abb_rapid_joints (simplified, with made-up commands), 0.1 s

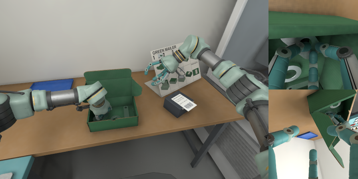R joints 82 37 -65 58 -97 99 45, 643 -197 197, 9 70 -71, -59 61 53, 60, tips 0 -38 146, 33 19 147, -32 19 146. L joints 85 22 -100 93 -144 88 88, 599 79 31, 39 2 -92, 74 59 33, 9, tips 0 13 146, 11 -7 147, -11 -6 146. Torso joints 339. Base. Camera 112 -15 566, 77 -13 -63, -17 -99 0
T_ROB_R: MoveAbsJ [82.2,37.1,-65.5,57.9,-96.7,99.1,45.2], v10, fine, tool0;
T_ROB_R: g_MoveTo 59.5;
T_ROB_R: Set_thumb [0.0,-38.2,146.2];
T_ROB_R: Set_index [32.7,19.0,146.5];
T_ROB_R: Set_middle [-32.3,18.6,146.3];
T_ROB_L: MoveAbsJ [85.0,21.6,-99.7,92.6,-144.4,87.9,88.1], v10, fine, tool0;
T_ROB_L: g_MoveTo 9.5;
T_ROB_L: Set_thumb [0.0,12.8,146.4];
T_ROB_L: Set_index [10.8,-6.6,146.7];
T_ROB_L: Set_middle [-11.2,-6.1,146.3];
Set_torso [339.3];
Set_base [0.0,0.0,0.0];

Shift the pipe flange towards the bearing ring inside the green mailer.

T_ROB_R: MoveAbsJ [82.2,37.1,-65.5,57.8,-96.7,99.2,45.1], v10, fine, tool0;
T_ROB_R: g_MoveTo 59.8;
T_ROB_R: Set_thumb [0.0,-38.4,146.2];
T_ROB_R: Set_index [32.1,18.4,146.4];
T_ROB_R: Set_middle [-32.5,18.8,146.4];
T_ROB_L: MoveAbsJ [84.8,19.8,-99.6,91.1,-144.4,88.1,88.3], v80, fine, tool0;
T_ROB_L: g_MoveTo 10.3;
T_ROB_L: Set_thumb [0.0,13.1,147.1];
T_ROB_L: Set_index [11.0,-6.9,146.9];
T_ROB_L: Set_middle [-11.7,-6.7,146.7];
